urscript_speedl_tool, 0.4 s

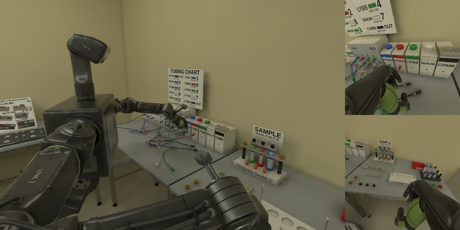R 139 376 364, -17 90 40, 92 0 40, 17, tips 17 24 107, 17 69 107, 6 43 74, -10 40 66, -21 39 60. L 88 455 1152, 42 90 -12, -29 0 -96, 17, tips 17 -24 106, 17 -69 108, 6 -44 74, -10 -40 66, -22 -39 59. Base. Camera 1445, 0 28 96, 100 1 0

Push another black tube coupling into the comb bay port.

speedl(in_tool([0.000, 0.000, 0.000, 0.00, 0.00, 0.00]), a=5) # right
rq_move(210) # right
set_thumb([0.000, 0.000, 0.000]) # right
set_index([0.000, 0.000, 0.000]) # right
set_middle([0.000, 0.000, 0.000]) # right
set_ring([0.000, 0.000, 0.000]) # right
set_little([0.000, 0.000, 0.000]) # right
speedl(in_tool([-0.035, -0.027, 0.143, 0.01, 0.00, -0.02]), a=5) # left
rq_move(210) # left
set_thumb([0.000, 0.000, 0.000]) # left
set_index([0.000, 0.000, 0.000]) # left
set_middle([0.000, 0.000, 0.000]) # left
set_ring([0.000, 0.000, 0.000]) # left
set_little([0.000, 0.000, 0.000]) # left
set_base([0.000, 0.000, 0.000])
